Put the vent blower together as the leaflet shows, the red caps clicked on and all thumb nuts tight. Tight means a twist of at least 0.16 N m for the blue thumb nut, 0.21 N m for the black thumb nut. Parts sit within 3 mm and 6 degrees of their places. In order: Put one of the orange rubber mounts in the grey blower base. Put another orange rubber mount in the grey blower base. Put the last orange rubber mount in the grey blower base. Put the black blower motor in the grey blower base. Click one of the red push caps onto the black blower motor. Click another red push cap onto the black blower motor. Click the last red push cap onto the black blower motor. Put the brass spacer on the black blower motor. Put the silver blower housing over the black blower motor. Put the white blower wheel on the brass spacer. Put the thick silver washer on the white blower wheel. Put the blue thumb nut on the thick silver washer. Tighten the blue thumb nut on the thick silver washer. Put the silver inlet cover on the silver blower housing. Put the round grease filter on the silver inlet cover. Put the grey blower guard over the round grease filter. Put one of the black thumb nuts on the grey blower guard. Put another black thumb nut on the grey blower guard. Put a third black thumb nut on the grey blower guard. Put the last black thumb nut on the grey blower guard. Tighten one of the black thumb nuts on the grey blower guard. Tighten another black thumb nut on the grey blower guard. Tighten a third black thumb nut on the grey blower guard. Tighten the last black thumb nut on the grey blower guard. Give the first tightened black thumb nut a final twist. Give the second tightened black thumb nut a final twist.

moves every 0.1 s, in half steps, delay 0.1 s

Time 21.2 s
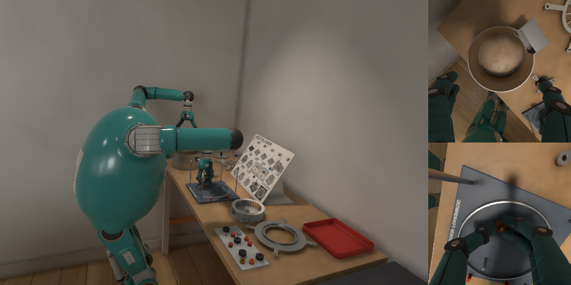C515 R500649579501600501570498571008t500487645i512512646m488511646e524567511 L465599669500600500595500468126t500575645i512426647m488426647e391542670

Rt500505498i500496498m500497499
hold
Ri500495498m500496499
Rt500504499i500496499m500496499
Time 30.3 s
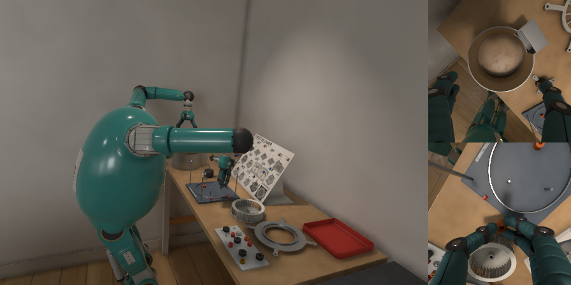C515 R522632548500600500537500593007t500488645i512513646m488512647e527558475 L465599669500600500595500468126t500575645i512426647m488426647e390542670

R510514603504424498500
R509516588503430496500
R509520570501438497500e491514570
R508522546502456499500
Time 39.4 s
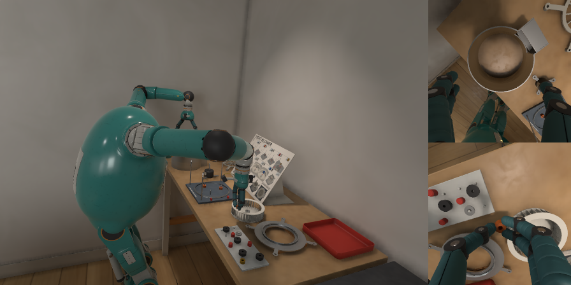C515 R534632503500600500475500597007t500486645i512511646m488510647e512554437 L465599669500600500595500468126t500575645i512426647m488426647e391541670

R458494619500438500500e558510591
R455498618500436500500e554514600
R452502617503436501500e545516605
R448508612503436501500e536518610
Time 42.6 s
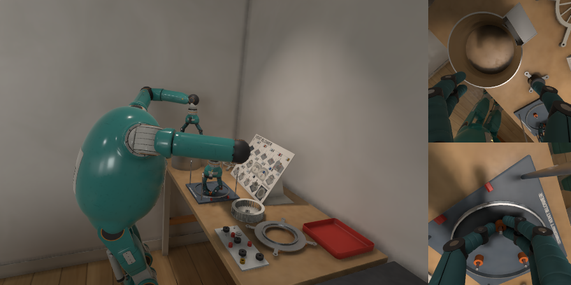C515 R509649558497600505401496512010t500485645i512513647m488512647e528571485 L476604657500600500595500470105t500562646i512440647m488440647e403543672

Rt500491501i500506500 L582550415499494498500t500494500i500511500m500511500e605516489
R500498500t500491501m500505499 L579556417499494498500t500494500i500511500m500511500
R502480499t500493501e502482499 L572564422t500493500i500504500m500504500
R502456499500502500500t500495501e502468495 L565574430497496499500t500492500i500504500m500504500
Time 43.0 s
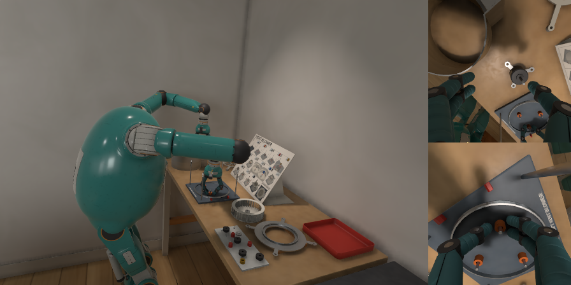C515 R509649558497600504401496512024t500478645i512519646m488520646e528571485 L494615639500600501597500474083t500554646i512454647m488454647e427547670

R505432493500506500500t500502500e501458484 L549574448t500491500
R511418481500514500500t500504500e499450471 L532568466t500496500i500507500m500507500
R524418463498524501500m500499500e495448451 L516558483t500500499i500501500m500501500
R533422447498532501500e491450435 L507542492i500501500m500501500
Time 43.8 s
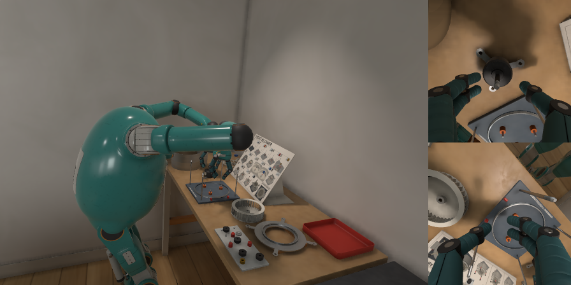C515 R518619543497600505410495543024t500478645i512520646m488520646e525552465 L506637626500600500597500477060t500540645i512463647m488463647e445559664

R539448415496542500500
R537452414498542501500
R535456410498542501500
R531460407496542500500e450474434
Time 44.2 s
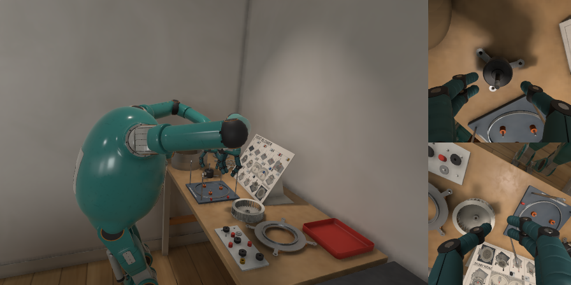C515 R527607524498600504428496569024t500479645i512520646m488520646e517546448 L506637626500600500597500476067t500543645i512458647m488458647e445559664

R528466407496544500500
R527472408496544500500
R521482415496542500500
R515494429497538499500
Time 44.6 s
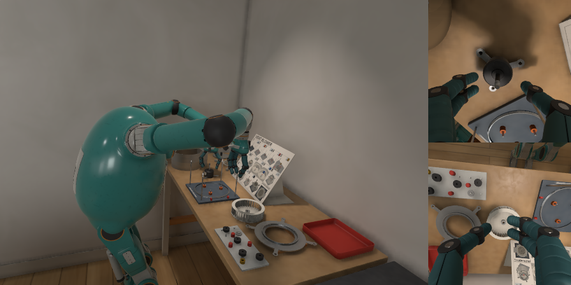C515 R534599501499600502459498591024t500479645i512520646m488520646e503542430 L506637626500600500597500476068t500543645i512458647m488458647e445559664

R508508455497526499500
R504518478497514499500
R503516492
hold
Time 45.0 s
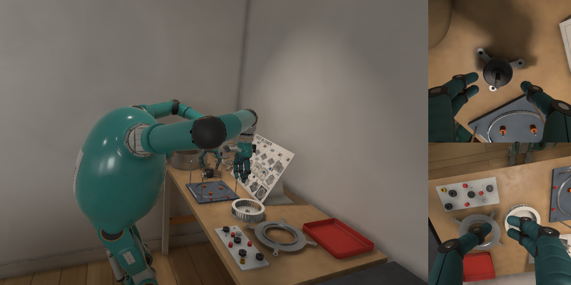C515 R535601492500600500475500597024t500479645i512520646m488520646e499542427 L506637626500600500597500476068t500543645i512458647m488458647e445559664

R500500500500500500500
hold
L499500503
L500508509
L498520514
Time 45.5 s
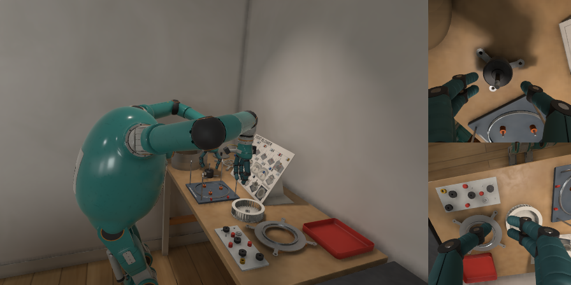C515 R535601492500600500475500597024t500479645i512520646m488520646e499542426 L506637627500600500597500476068t500543645i512458647m488458647e445559664

L498532510
L499536503
L500534500497500499500
L500528500
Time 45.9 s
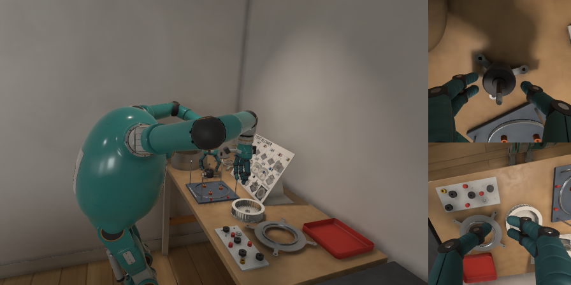C515 R535601492500600500475500597024t500479645i512520646m488520646e499542427 L506644629500600500597500476068t500543645i512458647m488458647e444563664

L500516500
hold
hold
Lt500496500i500504500m500504500
Lt500495500i500505500m500505500
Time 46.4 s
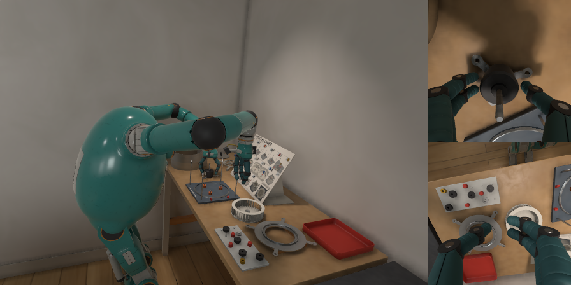C515 R535601492500600500475500597024t500479645i512520646m488520646e499542427 L506647629500600499597500476066t500542645i512459647m488459647e445564664

Lt500495500i500505500m500505500
Lt500495500i500505500m500505500
Lt500495500i500505500m500505500
Lt500495500i500505500m500505500
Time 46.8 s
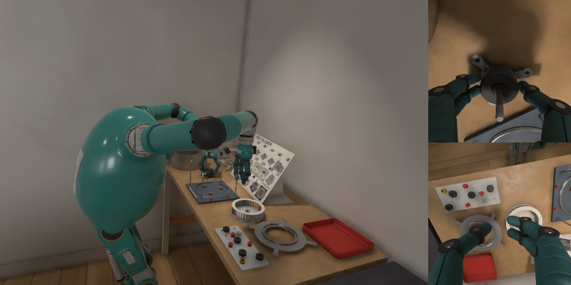C515 R535601492500600500475500597024t500479645i512520646m488520646e499542427 L506647629500600499597500476054t500536646i512465647m488465647e445564664

Lt500501500i500505500m500501500
Lt500494499i500504499m500504499
Lt500483496i500512497m500513497
Lt500472492i500519495m500520495
Lt500471491i500521495m500522495
Lt500470490i500522494m500523494
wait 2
L499480498
L496458493500498500500
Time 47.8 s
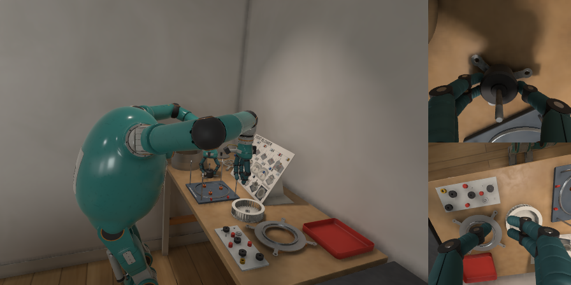C515 R535601492500600500475500597024t500479645i512520646m488520646e499542427 L506647629500600499597500477050t500534645i512467646m488467646e445564664

L489442474502494499500
L476436454500492500500
L470436432500490500500e505464493
L468438415500488500500e517464485
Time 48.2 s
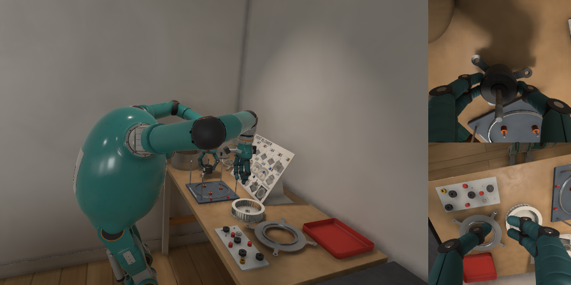C515 R535601492500600500475500597024t500479645i512520646m488520646e499542426 L502635621500600500598500481050t500534645i512467646m488467646e444557664

L476446405498488501500e532470475
L487450401498486501500e545476465
L501458398498486501500e559482454
L517464397498486501500e567484443
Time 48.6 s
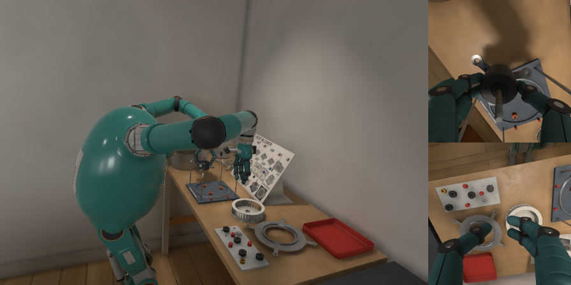C515 R535601492500600500475500597024t500479645i512520646m488520646e499542427 L498625603501600499599499490050t500534645i512467646m488467646e450552659

L533476398498486501500e573492431
L543492404498486501500e569500424
L541516423497488499500e556514435
L536534443499490498500e541522449
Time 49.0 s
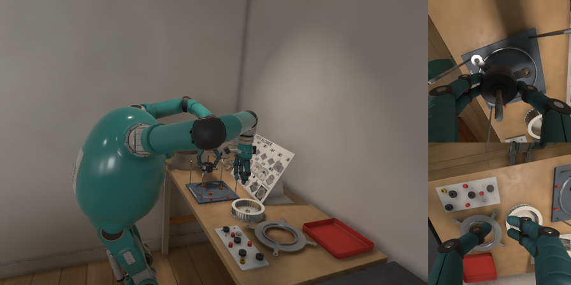C515 R535601492500600500475500597024t500479645i512520646m488520646e499542426 L506621579501600499600499502050t500534645i512467646m488467646e468552641

L521542471e526526471
L511532490499498498500e508518489
R498500501 L500518500e502512499
L498502501e499502503
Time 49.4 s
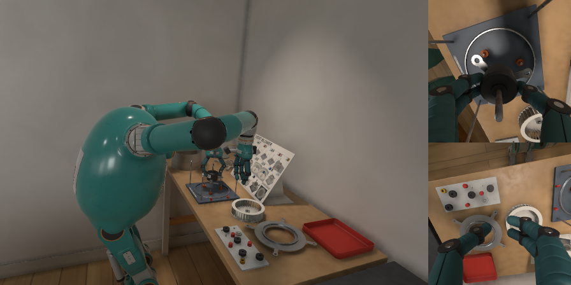C515 R535601492500600500475500597024t500479645i512520646m488520646e499542427 L510629573501600499600499506050t500534645i512467646m488467646e472556637

Le499500503
hold
hold
hold
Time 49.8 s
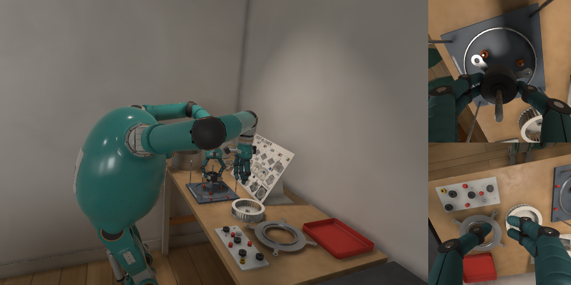C515 R535601492500600500475500597024t500479645i512520646m488520646e499542427 L510629573501600498600499506050t500534645i512467646m488467646e472557637

L503514501
L505528504501498502500
L505534504
L504528503
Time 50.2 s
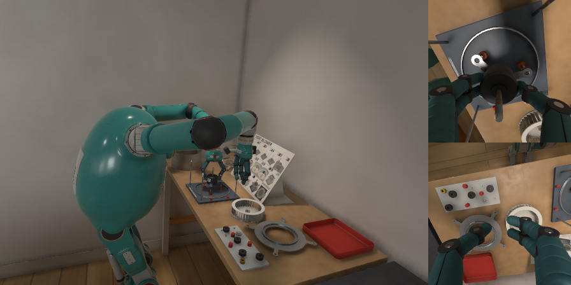C515 R535601492500600500475500597024t500479645i512520646m488520646e499542427 L511635574500600499600500507050t500534645i512467646m488467646e473560636

L500518500
L499506498
L500502500
L500504500
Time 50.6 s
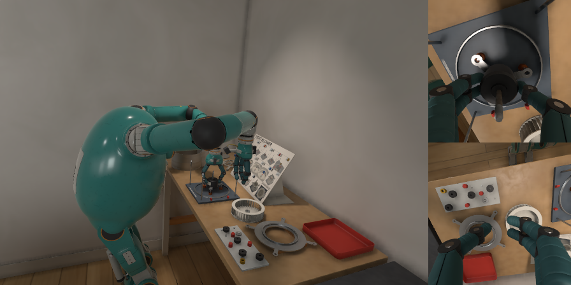C515 R535601492500600500475500597024t500479645i512520646m488520646e499542427 L511638574501600499600500506050t500534645i512467646m488467646e473562636

L500506500
L499508498
L499510498
L500510500
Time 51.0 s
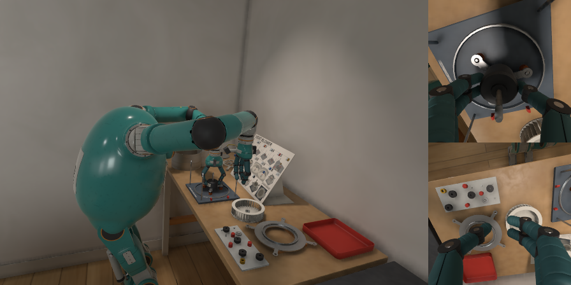C515 R535601492500600500475500597024t500479645i512520646m488520646e499542427 L511641574501600499600500507050t500534645i512467646m488467646e473563636

L500504500
hold
hold
R496512484500482500500t500502500i500499500m500499500 L500500500t500485497i500512498m500512498
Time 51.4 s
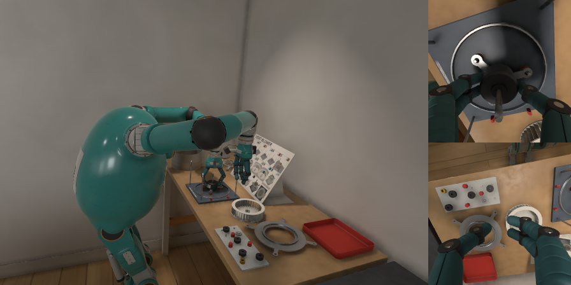C515 R535601492500600500475500597024t500479645i512520646m488520646e499542427 L511642574501600499600499507050t500534645i512467646m488467646e473564636

R491526464500464500500t500505498i500496499m500497499 Lt500499500i500501500m500501500
R486542442500448500500t500501500i500499500m500499500 Lt500502500i500499500m500499500
R483558423499436498500 Lt500503500i500498500m500498500
R480572413499430498500m500501501 Lt500503500i500497500m500497500
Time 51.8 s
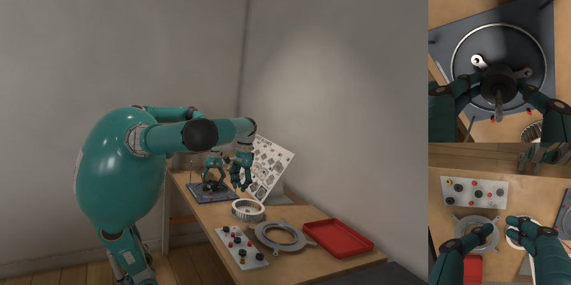C515 R533608483500600500447500585020t500481645i512518646m488518646e493543422 L511642574501600499600499506054t500536645i512465647m488465647e473564636

R479580412499428498500 Lt500507500i500493500m500493500
R481584420499430498500 Lt500506500i500493500
R484586430499438498500 L498498501i500495500m500496500
R486580447499450498500 L498480501i500498500
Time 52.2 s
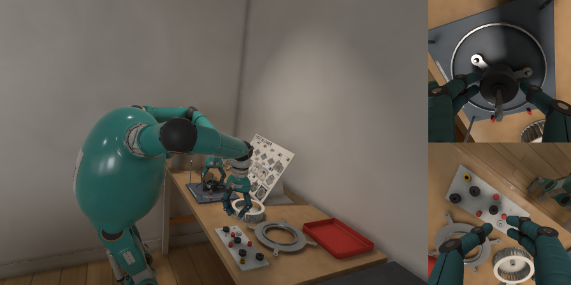C515 R528629462500600500409500542021t500480645i512518646m488519647e479542413 L511642574501600499600500506067t500542645i512458647m488458647e473564636

R491570464500462500500 L500456500
R497556481500478500500 L501434502
R499540494 L499426503e493450504
R500520500499498498500 L495434516501496502500
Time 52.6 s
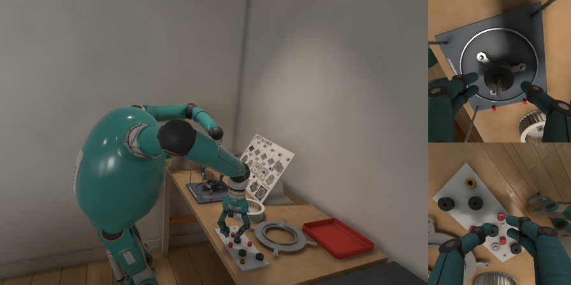C515 R527642457500600500403499524021t500480645i512518646m488519647e480544414 L511629574501600499600499507068t500543645i512458647m488458647e472556637

R500506500 L486450534501492502500
L476458558500488500500
L465458576500486500500
L461460590501486502500
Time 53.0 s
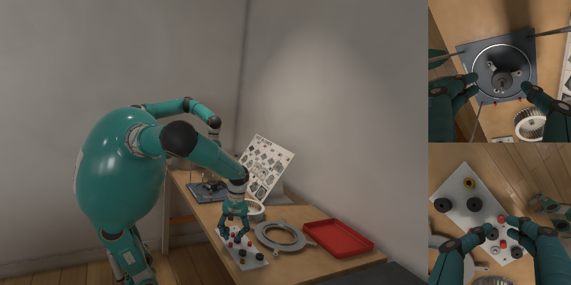C515 R527643457500600500403500524021t500480645i512518646m488519647e480544414 L507620583501600499599499513068t500543645i512458647m488458647e467551643

L460464593501486502500
L459468591501486502500
L457468592503486501500
L456470594503486501500
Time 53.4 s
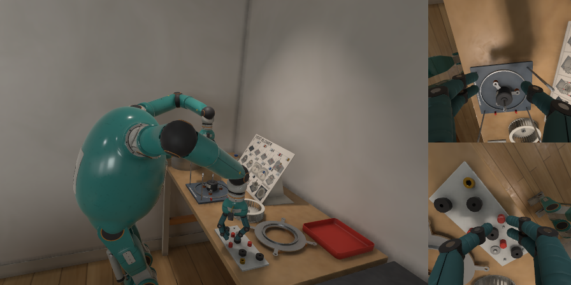C515 R527643457500600500403500524021t500480645i512518646m488519647e480544414 L497612604500600499597500524068t500543645i512458647m488458647e450546658

L456470594501488502500e407478541
L456472594500488500500
L455474593500486500500
L455478593501486502500
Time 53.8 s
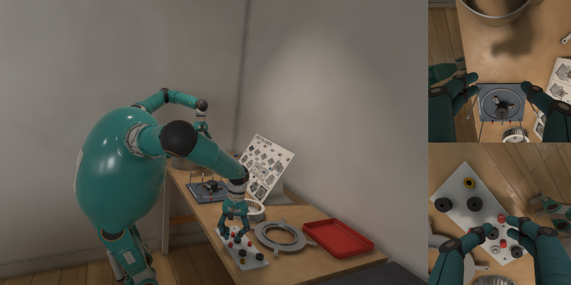C515 R527642457500600500403500524021t500480645i512518646m488519647e480544414 L486605627501600499594500535068t500543645i512458647m488458647e424542669

L456476594503486501500
L455478595503486501500
L454480594501486502500
L454484594501486502500
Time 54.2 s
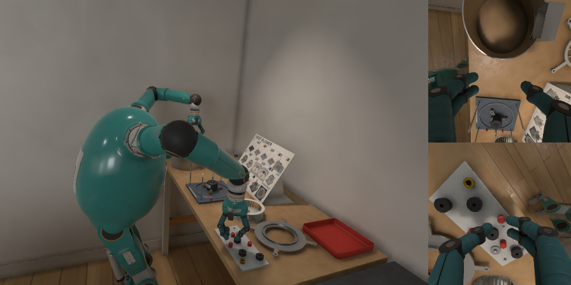C515 R527642457500600500403500524021t500480645i512518646m488519647e480544414 L475600648500600500589500545068t500543645i512458647m488458647e405542671

L455488591503486501500
L459494582503486501500
L465502568502486499500
L477512543502490499500
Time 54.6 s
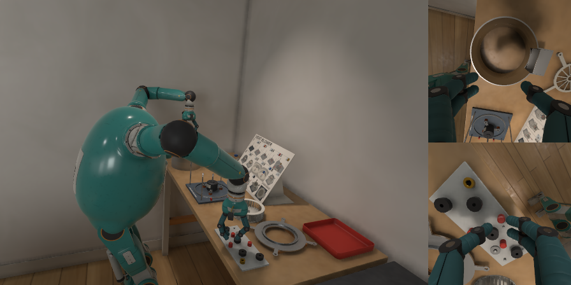C515 R527642457500600500403500524021t500480645i512518646m488519647e480544414 L467598664500600500585500553068t500543645i512458647m488458647e394542671

L489520522
L496514509501498502500
hold
hold
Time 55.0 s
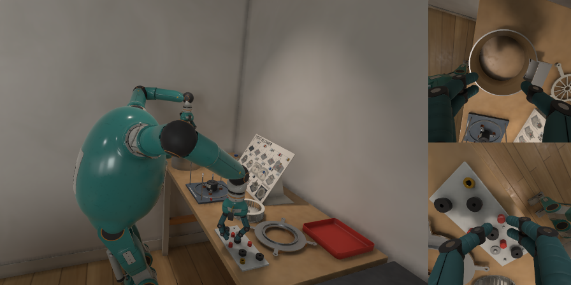C515 R527642457500600500403500524021t500480645i512518646m488519647e480544414 L464601668500600501583500556068t500543645i512458647m488458647e390542670

R500516500500494500500
R500534500500490500500
R500538500
R500530500500498500500
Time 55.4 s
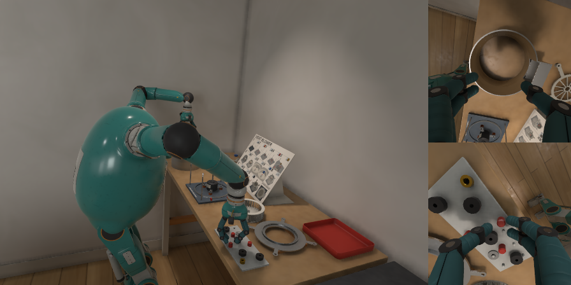C515 R527647457500600500402500520021t500480645i512518646m488519647e482545414 L464601668499600501583500556068t500543645i512458647m488458647e390542670

R500516500 L500500500
hold
hold
Rt500504500i500497500m500496500
Ri500496500m500495500
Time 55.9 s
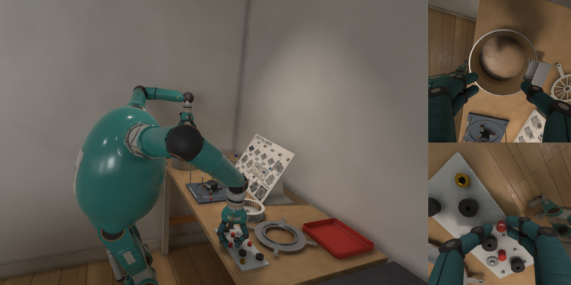C515 R527650457500600500402500519021t500480645i512518646m488519647e484547415 L464601668499600501583500556068t500543645i512458647m488458647e390542670

Rt500504500i500496500m500495500
Rt500504500i500496500m500495500
Rt500504500i500496500m500495500
Rt500504500i500496500m500494500
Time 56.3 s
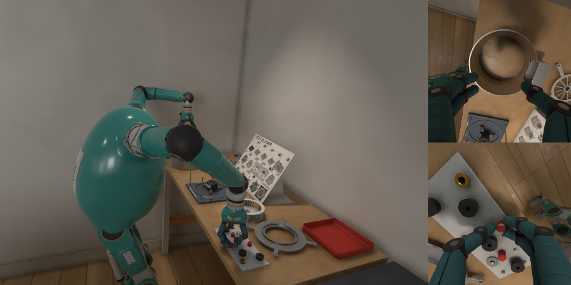C515 R527650457500600500402500519010t500486645i512513646m488513647e484547415 L464601668499600501583500556068t500543645i512458647m488458647e390542670

Rt500499500i500496500m500499499
Rt500499500i500495500m500500499
Rt500506498i500497499m500495498
Rt500513495i500495497m500490497
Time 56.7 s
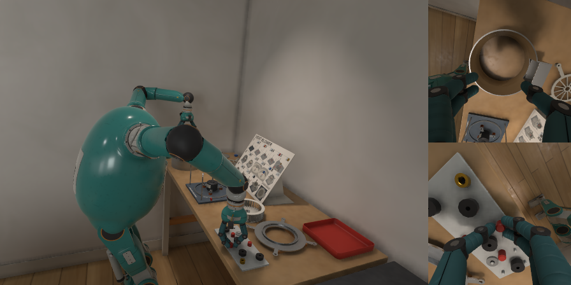C515 R527650457500600500402500519009t500485646i512510647m488512647e484547415 L464601668499600501583500556068t500543645i512458647m488458647e390542670

Ri500495497
Ri500494497
Ri500493497
Rm500491496
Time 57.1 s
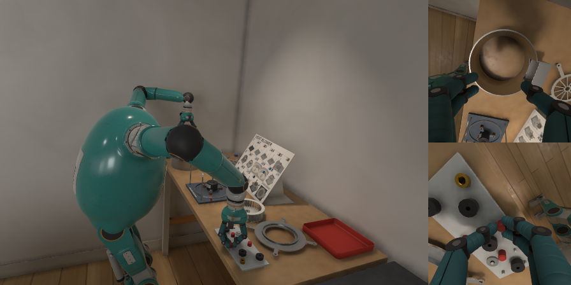C515 R527650457500600500402500519005t500489645i512511646m488510647e484547415 L464601668499600501583500556068t500543645i512458647m488458647e390542670

hold
R501498502
R500484504
R500466509500498500500
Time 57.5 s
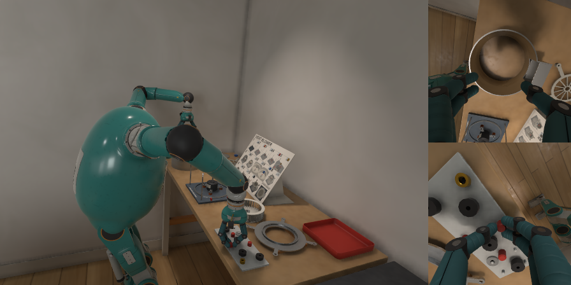C515 R527649458500600500402500519004t500488645i512511646m488510646e484546415 L464601668499600501583500556068t500543645i512458647m488458647e390542670

R506456529500494500500
R511456553501488502500
R515454578501484502500
R515450596501484502500e552506532
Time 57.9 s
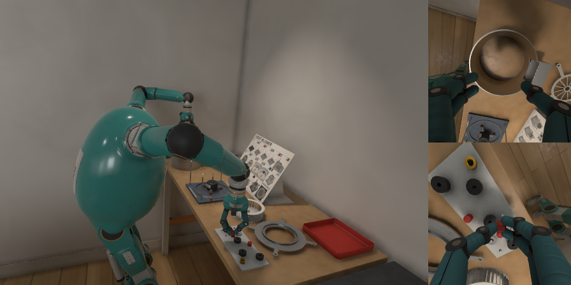C515 R529639468499600501401499511004t500488645i512511646m488510646e487547416 L464601668499600501583500556068t500543645i512458647m488458647e390542670

R512450606498484501500e567506542
R509450610498484501500
R502456609501484502500
R499458611501484502500
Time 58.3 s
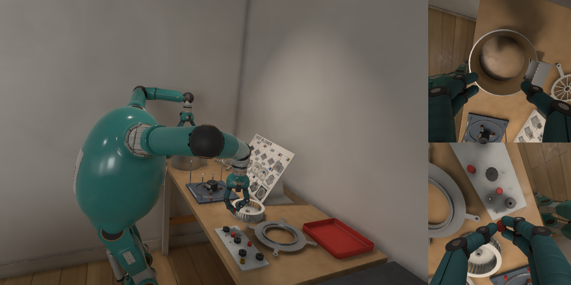C515 R531628492499600500400499499004t500488645i512511646m488510646e502548427 L464601668499600501583500556068t500543645i512458647m488458647e390542670

R495460613501482502500
R491464613501482502500
R484468614501484502500e558494591
R477470613501484502500
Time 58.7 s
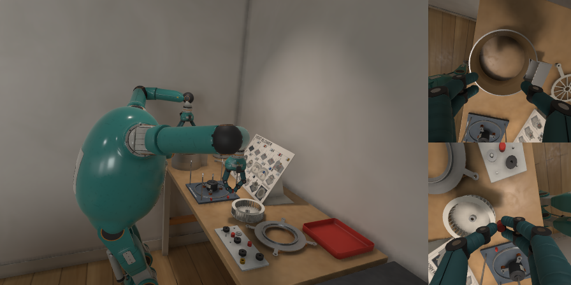C515 R530621514498600500401498488004t500488645i512511646m488510646e513549440 L464601668499600501583500556068t500543645i512458647m488458647e390542670

R473472613501482502500
R467478611501482502500
R460482611501484502500e530496606
R455488609503484501500e521494606
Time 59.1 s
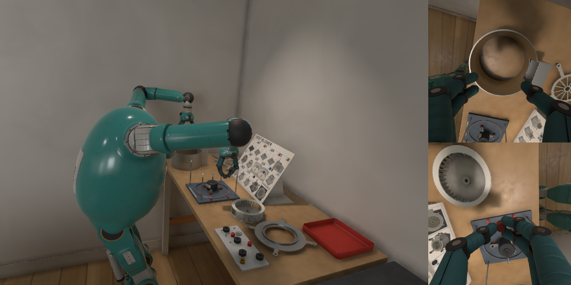C515 R522615542496600499404496473004t500488645i512511646m488510646e525548468 L464601668499600501583500556068t500543645i512458647m488458647e390542670

R449496607503482501500e514500610
R444506605501482502500e506508612
R441518600501482502500e498514609
R441532596503482501500e492520603
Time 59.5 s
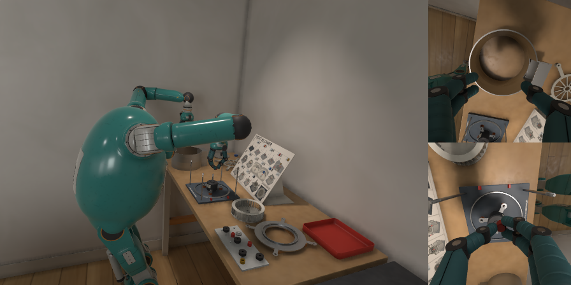C515 R510616566495600499408495460004t500488645i512511646m488510646e526549493 L464601668500600501583500556068t500543645i512458647m488458647e390542670

R446554582503484501500m500490496
R453568567503486501500t500511495i500491496m500489495
R467574542503490501500t500512495i500490496m500488495
R481570523503494501500t500513494m500487494
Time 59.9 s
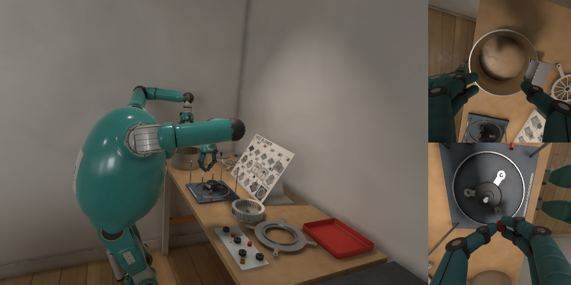C515 R500630580495600500413495451004t500488645i512510646m488510646e524558510 L464601668499600501583500556068t500543645i512458647m488458647e390542670

R492556511
R497542504t500509497i500494498m500491497
R500524500
Rm500491496
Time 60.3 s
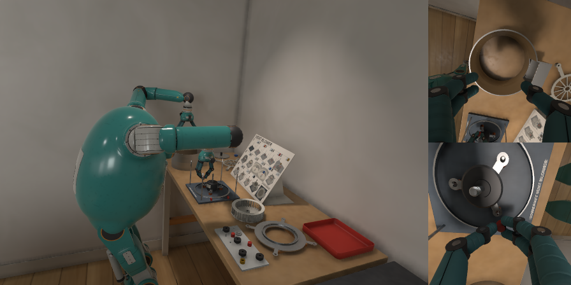C515 R499639582494600500414495450005t500488645i512510646m488510647e523564512 L464601668499600501583500556068t500543645i512458647m488458647e390542670

Rt500509496
hold
hold
R506504495500500496500e500490500
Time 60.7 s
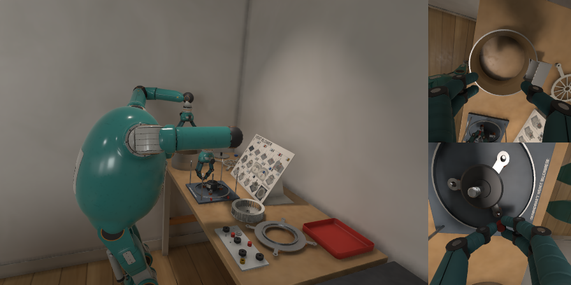C515 R499639582494600500414495450004t500488645i512510646m488509646e523564512 L464601668499600501583500556068t500543645i512458647m488458647e390542670

R511508490501500493500
R510512493501500493500
R506516495
R504514498
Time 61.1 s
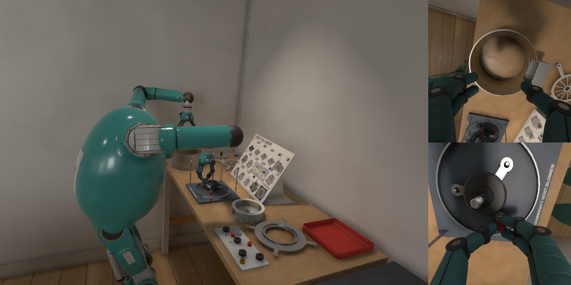C515 R501642580499600501414499450004t500488645i512510646m488509646e524563511 L464601668499600501583500556068t500543645i512458647m488458647e390542670

R502512499
R500514500
R500516500
R500514500t500510496i500493497
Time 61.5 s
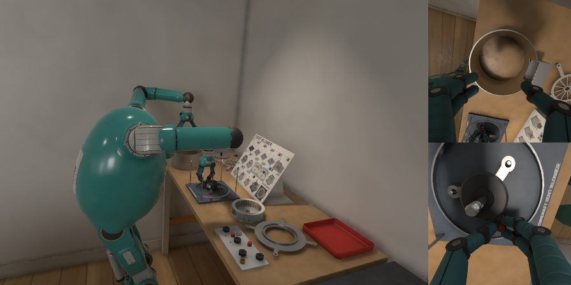C515 R501645580499600501414499450004t500488645i512510646m488509646e524565511 L464601668499600501583500556068t500543645i512458647m488458647e390542670

R500512500i500492497m500490496
R500514500t500512495i500491497m500489495
R500516500t500513494i500491497m500488495
hold
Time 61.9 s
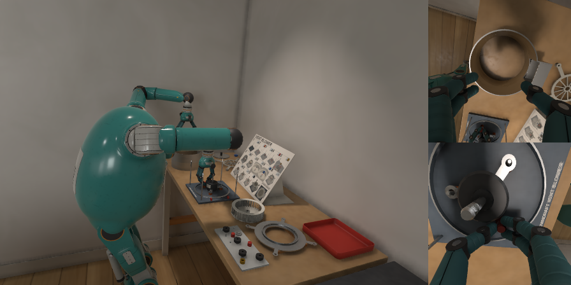C515 R501646580499600501413499450003t500489645i512510645m488509646e524566511 L464601668499600501583500556068t500543645i512458647m488458647e390542670

hold
R500508500
R500502500
R500496500
R500490500
hold
